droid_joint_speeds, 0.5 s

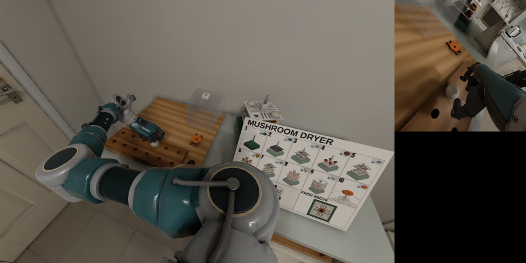R joints 77 -8 92 69 -116 -91 106, 463 -451 69, 0 -1 -100, -97 -25 1, 30, tips 16 16 107, 16 78 107, 6 43 74, -10 40 66, -22 39 60. Torso joints 740. Base. Head -68 45. Camera 85 -79 613, 26 -65 -71, -93 -37 0

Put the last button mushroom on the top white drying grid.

[-0.11, 0.05, 0.03, -0.11, 0.08, 0.04, 0.10, 0.75, 0.000, 0.010, -0.002, 0.000, -0.009, 0.000, 0.000, 0.000, 0.000, 0.000, 0.000, 0.000, 0.000, 0.000, 0.000, 0.000, 0.000, 0.000, 0.000, 0.00, 0.00]
